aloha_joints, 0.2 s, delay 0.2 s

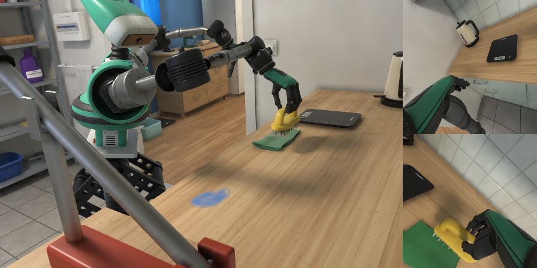R joints 124 50 -106 101 69 -88 88, 575 -252 135, 0 0 -100, 78 -62 0, 22, tips 16 28 124, 21 66 125, 4 64 125, -13 62 122, -28 62 109. L joints 134 53 -109 107 -98 70 -124, 555 184 181, 1 0 -100, -100 0 -1, 96, tips 15 12 123, 21 -106 124, 4 -106 125, -13 -107 122, -28 -104 102. Torso joints 222. Camera 145 -1297 464, 13 93 -34, 98 -17 -8
[2.337, 0.920, -1.908, 1.861, -1.703, 1.223, -2.172, 1.00, 0.015, 0.012, 0.123, 0.021, -0.106, 0.124, 0.004, -0.106, 0.125, -0.013, -0.107, 0.122, -0.028, -0.104, 0.102, 2.166, 0.875, -1.858, 1.768, 1.208, -1.543, 1.533, 0.22, 0.016, 0.028, 0.124, 0.021, 0.066, 0.125, 0.004, 0.064, 0.125, -0.013, 0.062, 0.122, -0.028, 0.062, 0.109, 0.222]

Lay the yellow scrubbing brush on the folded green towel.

[2.337, 0.920, -1.908, 1.862, -1.703, 1.224, -2.170, 1.00, 0.015, 0.012, 0.123, 0.021, -0.106, 0.124, 0.004, -0.106, 0.125, -0.013, -0.107, 0.122, -0.028, -0.104, 0.102, 2.116, 0.705, -1.845, 1.739, 1.230, -1.635, 1.756, 0.07, 0.014, 0.039, 0.121, 0.021, 0.059, 0.123, 0.004, 0.060, 0.124, -0.012, 0.061, 0.121, -0.028, 0.062, 0.109, 0.222]
